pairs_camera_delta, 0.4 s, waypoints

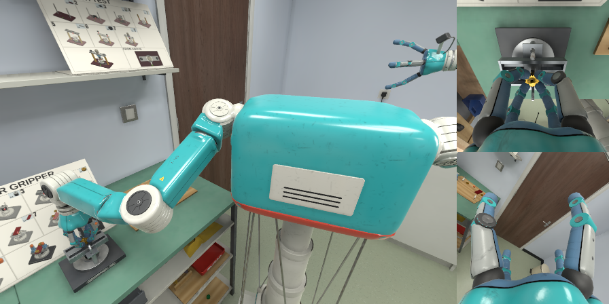R 574 -303 722, -79 -15 59, 60 -28 75, 126, tips 0 -73 123, 72 0 123, 0 72 123, -72 0 123. L -465 282 669, -1 90 44, -10 -44 89, 15, tips 0 13 124, 15 0 123, 0 -15 124, -14 0 123. Base. Camera 668, 1 -89 -45

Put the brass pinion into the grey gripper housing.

R: position x=+1 y=+0 z=+0 rotation rx=+0.0 ry=+0.0 rz=-0.1 | L: position x=+0 y=+1 z=+2 rotation rx=+0.0 ry=-0.1 rz=+0.1 grip=-14 thumb thumb_x=+0 thumb_y=-11 thumb_z=-5 index index_x=-12 index_y=+0 index_z=-6 middle middle_x=+0 middle_y=+17 middle_z=-9 ring ring_x=+13 ring_y=+0 ring_z=-7 | base forward=+0 left=+0 turn_left=+0.0
